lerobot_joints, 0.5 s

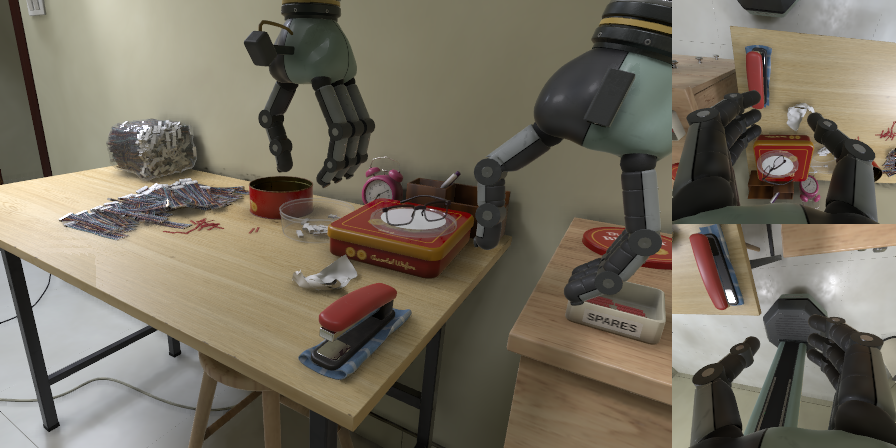R joints 114 40 -115 115 -62 23 -102, 458 -123 182, -11 24 -96, -2 -97 -24, 56, tips 0 -38 145, 23 36 146, 0 36 147, -23 36 146. L joints 120 27 -116 108 -71 21 79, 503 130 211, 0 0 -100, 0 100 0, 54, tips 0 37 145, 23 -35 147, 0 -34 147, -23 -35 147. Torso joints 629. Camera 106 -171 314, 79 52 -33, 56 -83 2
{"right_j1.pos": 114.5, "right_j2.pos": 39.5, "right_j3.pos": -114.9, "right_j4.pos": 115.2, "right_j5.pos": -61.6, "right_j6.pos": 22.7, "right_j7.pos": -102.4, "right_grip.pos": 45, "right_thumb_x.pos": 0.0, "right_thumb_y.pos": -38.0, "right_thumb_z.pos": 145.2, "right_index_x.pos": 23.0, "right_index_y.pos": 35.7, "right_index_z.pos": 146.5, "right_middle_x.pos": 0.0, "right_middle_y.pos": 35.9, "right_middle_z.pos": 146.6, "right_ring_x.pos": -23.0, "right_ring_y.pos": 35.5, "right_ring_z.pos": 146.5, "left_j1.pos": 119.7, "left_j2.pos": 27.2, "left_j3.pos": -115.8, "left_j4.pos": 108.0, "left_j5.pos": -71.4, "left_j6.pos": 21.3, "left_j7.pos": 78.5, "left_grip.pos": 43, "left_thumb_x.pos": 0.0, "left_thumb_y.pos": 37.2, "left_thumb_z.pos": 145.1, "left_index_x.pos": 23.0, "left_index_y.pos": -34.7, "left_index_z.pos": 147.0, "left_middle_x.pos": 0.0, "left_middle_y.pos": -34.5, "left_middle_z.pos": 146.7, "left_ring_x.pos": -23.0, "left_ring_y.pos": -34.8, "left_ring_z.pos": 146.7, "t1.pos": 628.6}

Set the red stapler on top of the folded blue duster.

{"right_j1.pos": 114.4, "right_j2.pos": 39.5, "right_j3.pos": -115.0, "right_j4.pos": 115.3, "right_j5.pos": -61.6, "right_j6.pos": 22.5, "right_j7.pos": -102.4, "right_grip.pos": 45, "right_thumb_x.pos": 0.0, "right_thumb_y.pos": -38.1, "right_thumb_z.pos": 145.1, "right_index_x.pos": 23.0, "right_index_y.pos": 35.8, "right_index_z.pos": 146.4, "right_middle_x.pos": 0.0, "right_middle_y.pos": 36.2, "right_middle_z.pos": 146.7, "right_ring_x.pos": -23.0, "right_ring_y.pos": 35.6, "right_ring_z.pos": 146.4, "left_j1.pos": 120.4, "left_j2.pos": 27.1, "left_j3.pos": -116.5, "left_j4.pos": 108.0, "left_j5.pos": -71.0, "left_j6.pos": 21.8, "left_j7.pos": 78.5, "left_grip.pos": 43, "left_thumb_x.pos": 0.0, "left_thumb_y.pos": 36.7, "left_thumb_z.pos": 145.1, "left_index_x.pos": 23.0, "left_index_y.pos": -35.0, "left_index_z.pos": 147.0, "left_middle_x.pos": 0.0, "left_middle_y.pos": -34.7, "left_middle_z.pos": 146.7, "left_ring_x.pos": -23.0, "left_ring_y.pos": -34.6, "left_ring_z.pos": 146.9, "t1.pos": 629.7}
